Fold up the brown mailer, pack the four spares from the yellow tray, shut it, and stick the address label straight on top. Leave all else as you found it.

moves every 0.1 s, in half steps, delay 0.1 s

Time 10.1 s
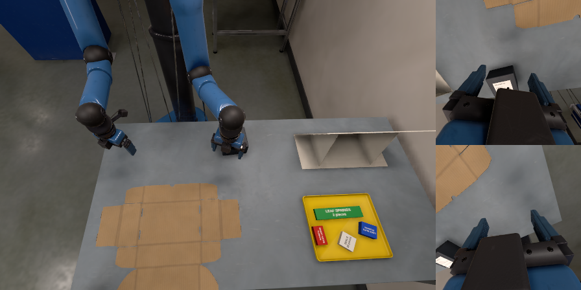C562 R406683340500600501405500531094e385635416 L512678335500600500405500532094e484645405

hold
B501504499
B503513497
B505526494
B508538492
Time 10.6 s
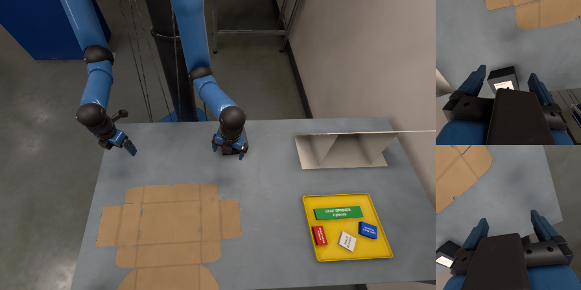C562 R409683338501600500405501532094e390635414 L515677332501600499405501532094e489645402

B510546491
B510550490
B510551489
B510548489
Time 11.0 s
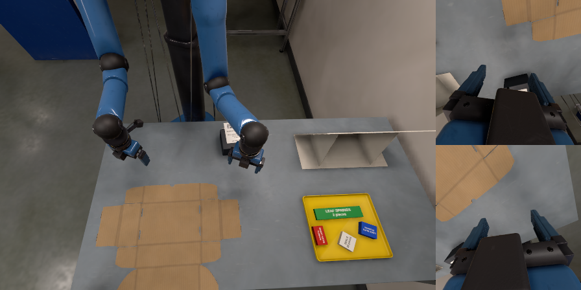C562 R426684326500600501406500535094e408635404 L532678317500600500406500535094e506645389

B509542491
B507532493
B505521495
hold
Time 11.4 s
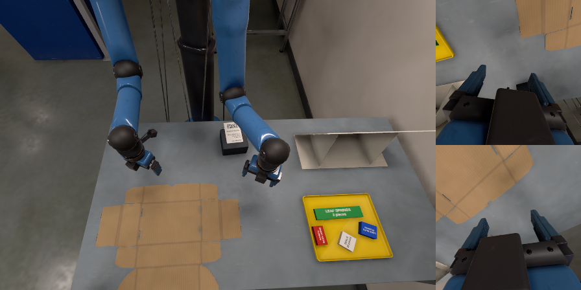C562 R436684319500600501407500537094e419635397 L542678307500600500407500538094e517645379

hold
hold
hold
hold
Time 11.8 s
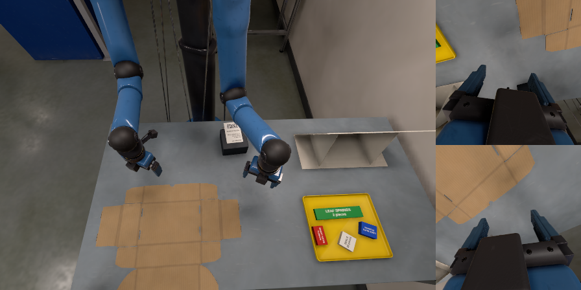C562 R435683320501600500407500538094e419635397 L540677308501600499407501538094e517645379

hold
hold
hold
hold
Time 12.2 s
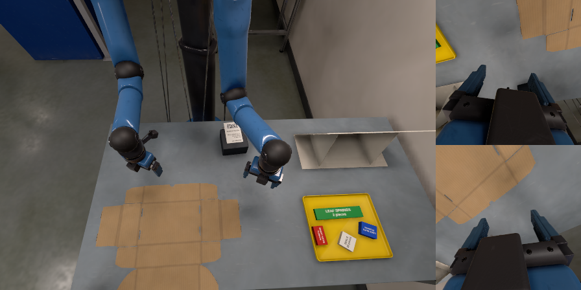C562 R436684319500600501407500537094e419635396 L542678307500600500407500538094e517645379

hold
R498502501 L498502501
R500512500e500514500 L500514500e500514500
R502526499e500530500 L502528499e500530500
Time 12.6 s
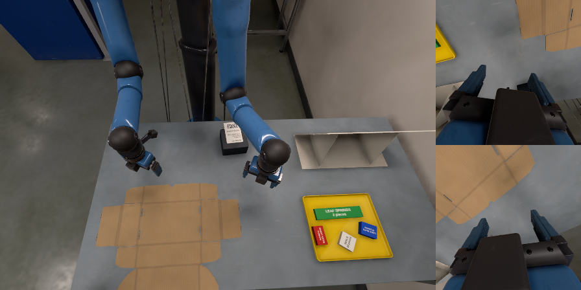C562 R435684319500600500407500538094e419635397 L541678307500600499407501538094e517645379

R502540499e500540500 L502540499e500540500
R500548500e500542500 L500548500e499542503
R498552501e501542502 L498550501e499542503
R499544503e500540500 L498542501e500540500
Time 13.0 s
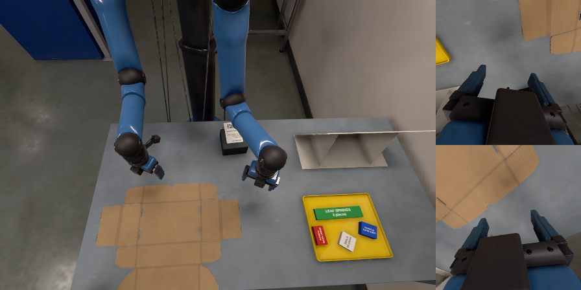C562 R435695319500600501407500537094e419646397 L541690307500600500407500538094e517655379

R501538502e500540500 L501538502e500540500
R502538499e500540500 L501538502e500540500
R500540500e500540500 L500540500e500540500
R500538500e500540500 L500540500e500540500
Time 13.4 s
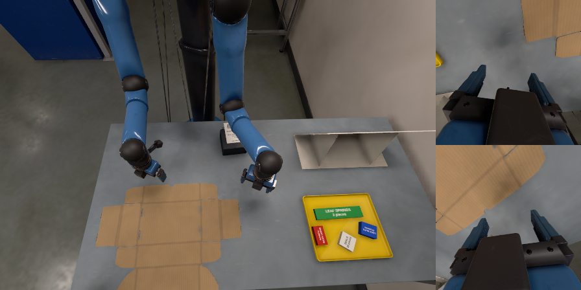C562 R435704319500600501407500537094e419655397 L541699307500600500407500538094e517664379

R500538500e500540500 L500538500e500540500
R500538500e500540500 L500536500e500540500
R500538500e500540500 L500538500e500540500
R500532500e500540500 L500532500e501540497
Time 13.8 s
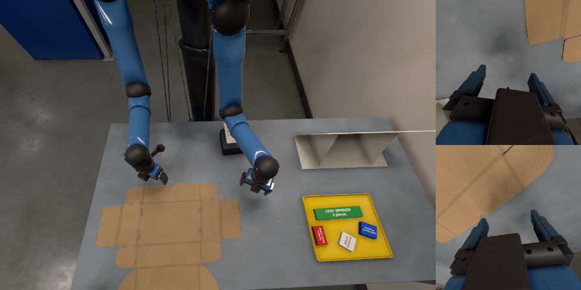C562 R435713319500600501407500537094e419663397 L541707307500600499407500538094e517673379

R500520500e499532498 L500520500e501532497
hold
hold
hold
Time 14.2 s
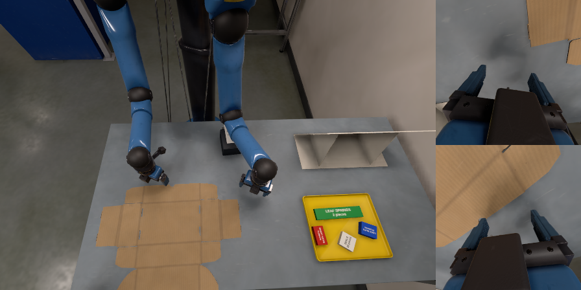C562 R435715319500600501407500537094e419668396 L541710307500600499407500538094e517677379

hold
hold
R501498497500490500500 L482502489495508498500
R504498494500476500500 L462504473490518498500
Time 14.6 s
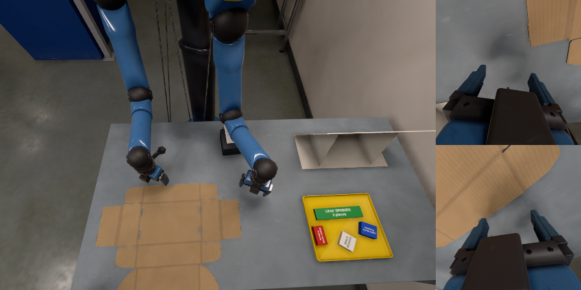C562 R436715319500600501406500535094e419667396 L540710306501600498408502540094e517677379

R505496491498464501500 L441504461496526500500
R506494489498454501500 L425504450503534501500
R507492486499446503500 L411504439506542499500
R508494483499442503500 L401506431506544499500
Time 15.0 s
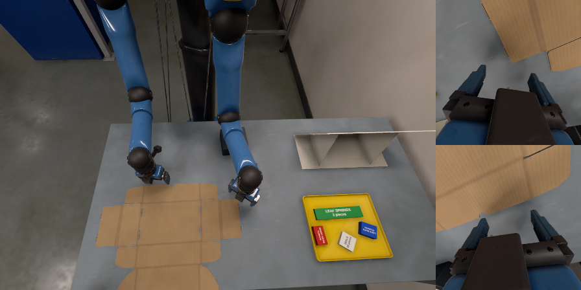C562 R437714317500600500400500507094e420666395 L526711297501600497419502558094e515676375

R507494481501440502500 L397506428503546501500
R507492481500438500500 L396506429501548502500
R508492483498438501500 L397506432501548502500
R508490483496438502500 L400506433498546501500
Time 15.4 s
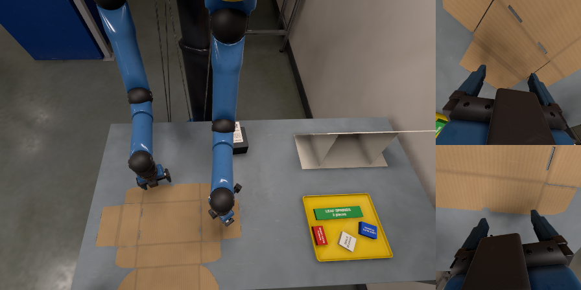C562 R439713312499600499411498455094e422664391 L501713279500600501449500586094e507669357

R508490483499438503500 L399506431498546501500
R508492483499438503500 L401506431498544501500
R508492483498438501500 L413506438498540501500
R509494485498438501500 L427506450498534501500
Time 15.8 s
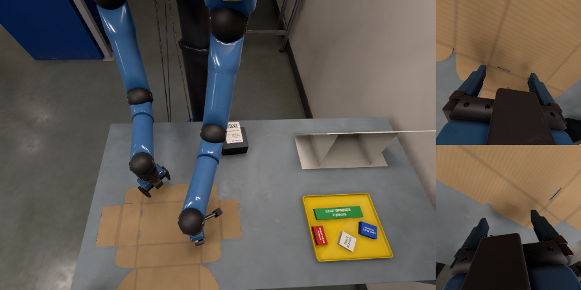C562 R440711308499600497442497419094e423661388 L479715265501600500480500598094e497657342

R509494485498440501500 L447502465499524503500
R507498486499442503500 L465500476499516503500
R505512491499448503500 L483500488498508501500
R503524497498456501500
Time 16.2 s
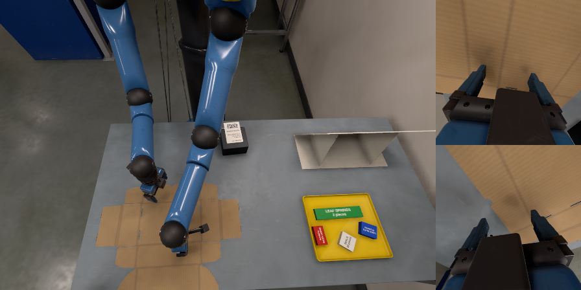C562 R442712305499600496482496402094e424660385 L471715259500600500494500600094e492650336

R502524499500468500500 L500500500500500500500
R500518500500478500500
R500508500498488501500
hold
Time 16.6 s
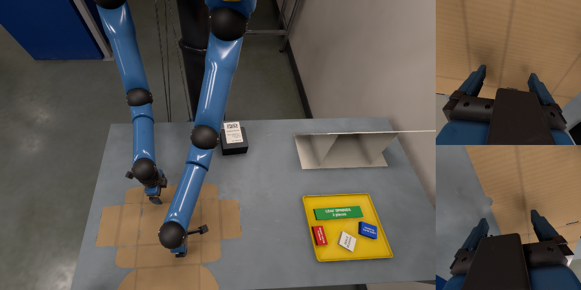C562 R442716305499600495501495400094e423660386 L471715259500600500494500600094e492650335

R500500500500500500500
hold
hold
R498508501 L503514501
R498520501 L503530501
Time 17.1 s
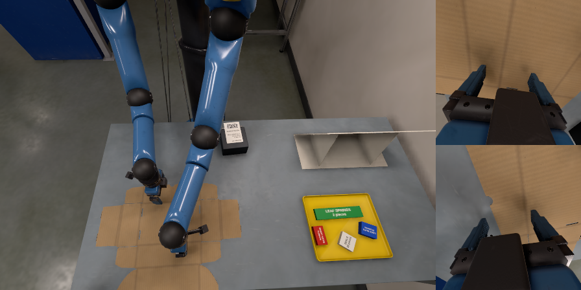C562 R442716305499600495501495400094e423660386 L471716259500600500494500600094e492650335

R500528496500500504500 L503530501
R502528490501500506500 L500526500
R502518486500500504500 L500526500
R503506481 L501528502
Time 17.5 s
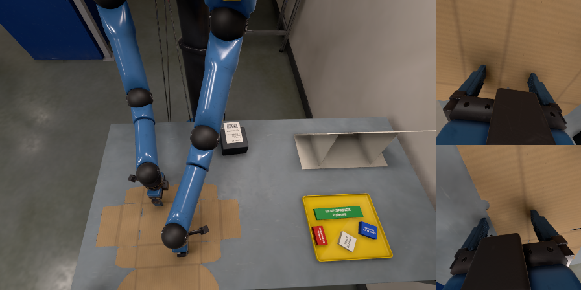C562 R442721304496600496501496400094e425657383 L471721259500600499494501600094e492648334

R501504478 L502530504
R500504480499500498500
R500500485499500487500
R499498487498500477500
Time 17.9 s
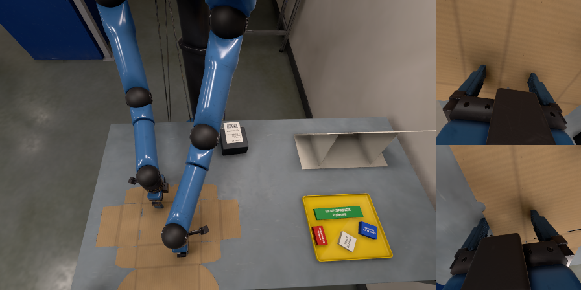C562 R442722302498600496502496400094e425655381 L471721259500600500493500600094e492647333

R501494487498498470500
R502494486498494466500
R505496487500488465500
R507494486500484467500
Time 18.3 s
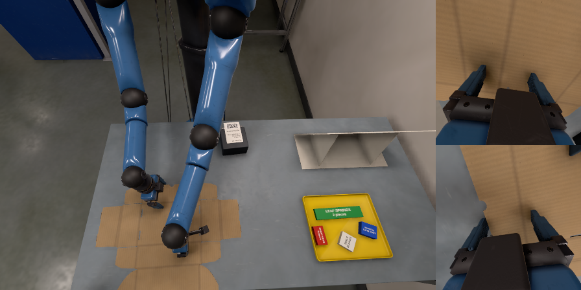C562 R443721301524597498506496400094e418657381 L471721259500600500493500600094e492647333

R507492486499486474500
R506490484499490483500
R502482486
R499476487497498497500
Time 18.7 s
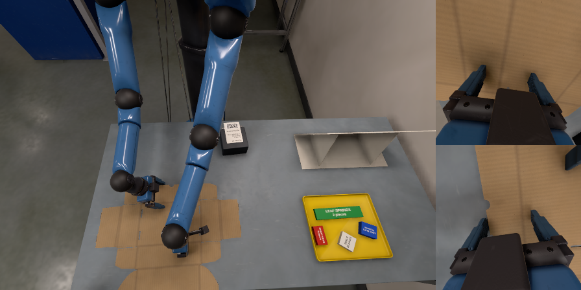C562 R443719301536593502513497401094e415655379 L471721259500600500493500600094e492647333

R500484489
hold
hold
R501482487498500501500
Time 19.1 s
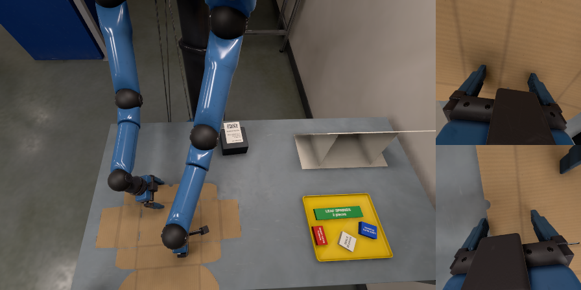C562 R443717301537593501513495401094e415655379 L471721259500600500493500600094e492647333

R503468481495500502500
R502460475491500504500
R502458471490502507496
R502460466489504509500
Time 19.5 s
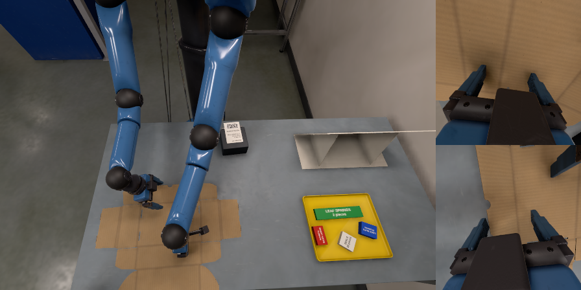C562 R444709298533594496513491401094e416655379 L471721259500600500492500600094e492647333

R503464463487504510482
R502470462487506510500
R501480462489506509478
R501488464490504507500
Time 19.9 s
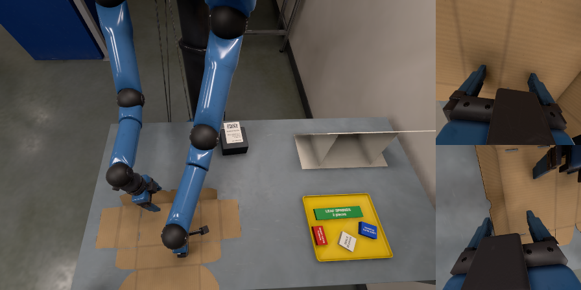C562 R444703293526596488510485402070e418654378 L471721259500600500492500600094e492647333

R501494462488504508478
R501502462491506504500
R501510462494506501483
R500518465496504500500
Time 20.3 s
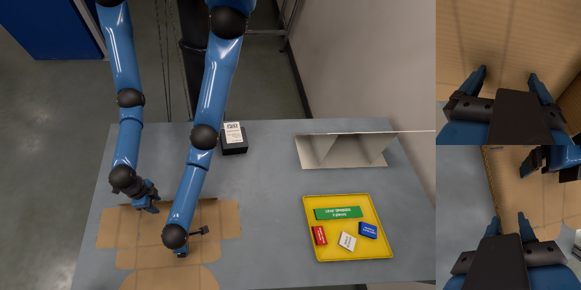C562 R444703285522596481507479403028e420651375 L471721259500600500492500600094e492647333

R500522467496502500490
R499530474496500500500
R500530476
R500530480
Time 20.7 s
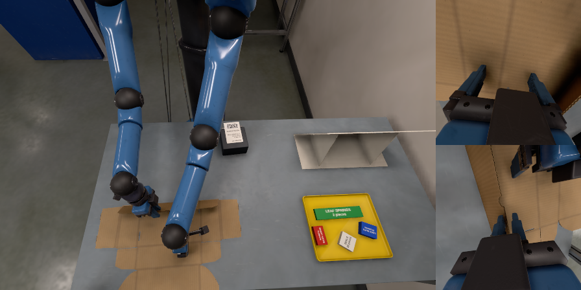C562 R444707280522595477506476403018e420646371 L471721259500600500492500600094e492647333

R499526483
R500518489
hold
hold
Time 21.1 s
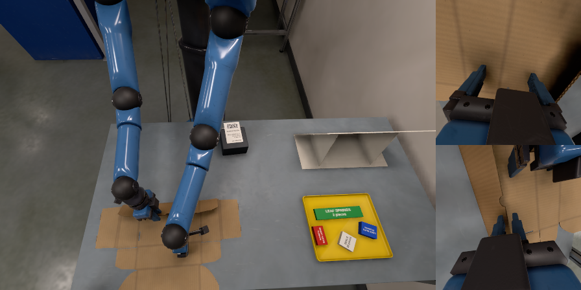C562 R444709278522595478506476403019e420644369 L471721259500600500492500600094e492647333

hold
hold
hold
hold
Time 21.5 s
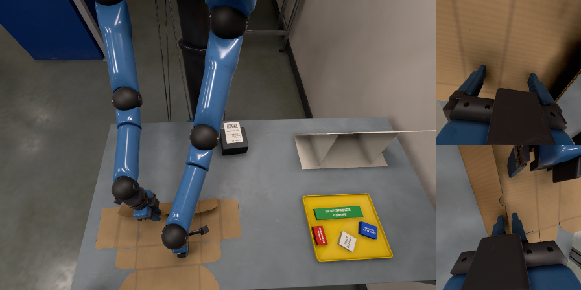C562 R444709278522595477506476403019e420644369 L471721259500600500492500600094e492647333

hold
R498500505503500501504
R498488516506500499510
R499480527508500499500 L502528505
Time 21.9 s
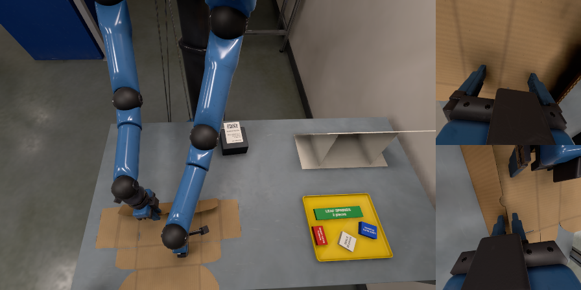C562 R444707280522595479506477403027e420646371 L471721259500600500492500600094e492647333

R498480538511500504496 L501522506
R491496563513504525500 L501508506
R486512581516506541471 L501490506497502499500
R490516560511504530500 L500466500487502499500
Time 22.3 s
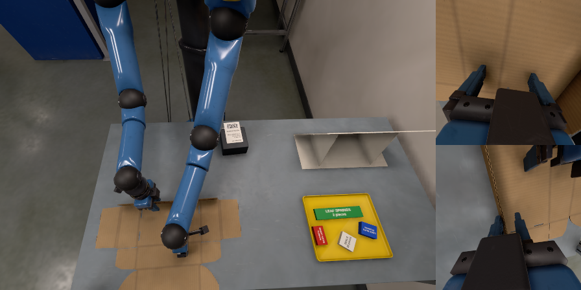C562 R442706293506599488506487401029e423654378 L471721259500600499493501600094e492650336

R496512526506502513500 L502442495473502499500
L500438496469502499500
R500502504 L498444496471500498500
R497504519500502500500 L495466509481502497500
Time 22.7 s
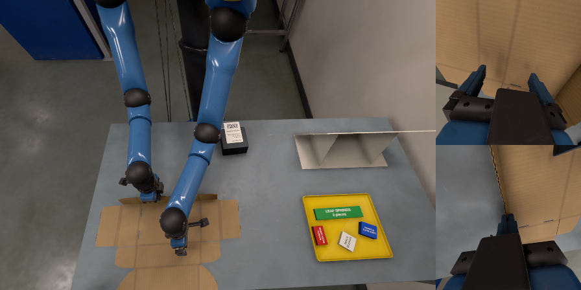C562 R442707296500599489506489401003e424654380 L471709258501598480494520598094e493658344

R499502536500504500500 L492490526495506498500
R500500553502506499500 L490500542500508500500
R498498564502508499500 L487500554500508500500
R499498575502510499500 L485500564500510500500
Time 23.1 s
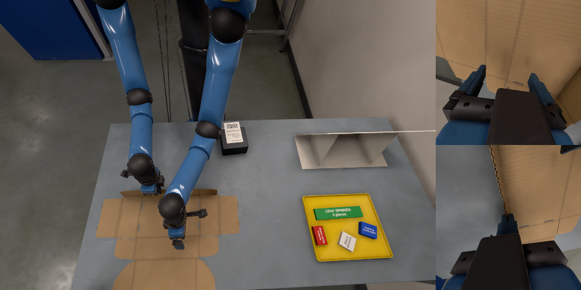C562 R441707306500599489502489401003e423662389 L469707266500597475499525597094e494666355

R499498581502512499500 L483500569500510500500
R500500583502512499500 L483500574500512500500
R499502586502512499500 L483500575502512499500
R499502586502512499500 L481502574502512499500
